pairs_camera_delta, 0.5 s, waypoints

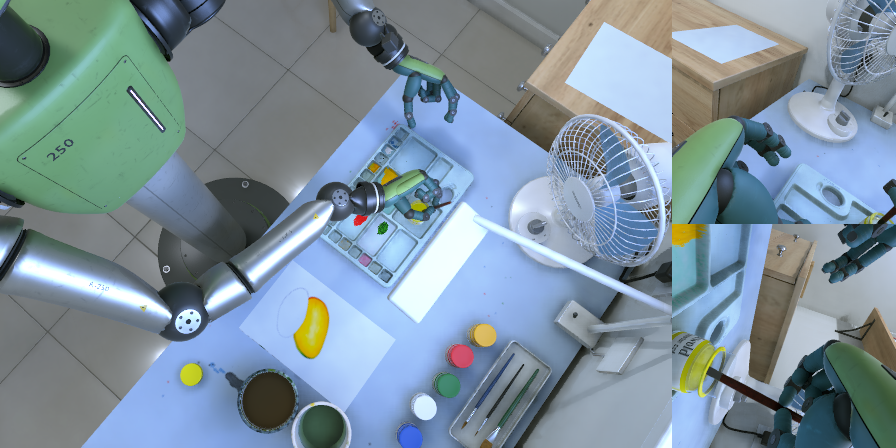R 207 -32 985, 82 51 25, 49 -86 13, 0, tips 17 36 107, 19 53 108, 7 45 63, -10 43 55, -22 42 51. L 195 -218 1013, 15 90 42, -98 18 -3, 62, tips 15 -8 124, 23 -85 125, 6 -86 125, -10 -40 66, -21 -38 59. Camera 1066, -1 -24 -97

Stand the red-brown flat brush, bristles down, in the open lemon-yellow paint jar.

R: position x=+0 y=+0 z=+0 grip=+14 thumb thumb_x=+0 thumb_y=-11 thumb_z=+0 index index_x=-1 index_y=+15 index_z=-1 middle middle_x=+0 middle_y=-1 middle_z=+6 ring ring_x=+0 ring_y=-2 ring_z=+4 little little_x=+1 little_y=-2 little_z=+4 | L: grip=-1 thumb thumb_x=+0 thumb_y=+0 thumb_z=+0 index index_x=+0 index_y=+0 index_z=+0 middle middle_x=+0 middle_y=-1 middle_z=+0 ring ring_x=+0 ring_y=+0 ring_z=+0 little little_x=+0 little_y=+0 little_z=+0
